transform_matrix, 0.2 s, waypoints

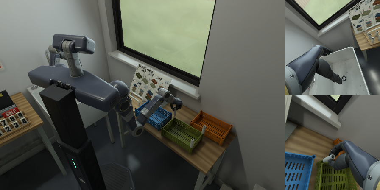R 518 -396 174, 3 -2 -100, 82 -57 4, 11, tips 15 34 124, 24 61 125, 6 58 124, -10 43 56, -22 42 51. L 380 443 400, 0 0 -100, -100 0 0, 96, tips 15 12 123, 21 -106 124, 4 -106 125, -13 -107 122, -28 -104 102. Base. Camera -513 -695 1138, 68 39 -62, 48 -88 -3
right matrix: 0.565 0.824 0.031 0.518 0.825 -0.565 -0.022 -0.396 -0.001 0.038 -0.999 0.174; gripper: 0.011; thumb: 0.015 0.034 0.124; index: 0.024 0.061 0.125; middle: 0.006 0.058 0.124; ring: -0.010 0.043 0.056; little: -0.022 0.042 0.051
left matrix: 0.000 -1.000 -0.003 0.380 -1.000 0.000 -0.002 0.443 0.002 0.003 -1.000 0.400; gripper: 0.096; thumb: 0.015 0.012 0.123; index: 0.021 -0.106 0.124; middle: 0.004 -0.106 0.125; ring: -0.013 -0.107 0.122; little: -0.028 -0.104 0.102
base: 0.000 0.000 0.000

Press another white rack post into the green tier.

right matrix: 0.565 0.824 0.031 0.519 0.825 -0.565 -0.022 -0.396 -0.001 0.038 -0.999 0.174; gripper: 0.000; thumb: 0.017 0.048 0.119; index: 0.022 0.051 0.122; middle: 0.006 0.054 0.122; little: -0.021 0.042 0.051
left matrix: 0.000 -1.000 -0.004 0.380 -1.000 0.000 -0.003 0.443 0.003 0.004 -1.000 0.400
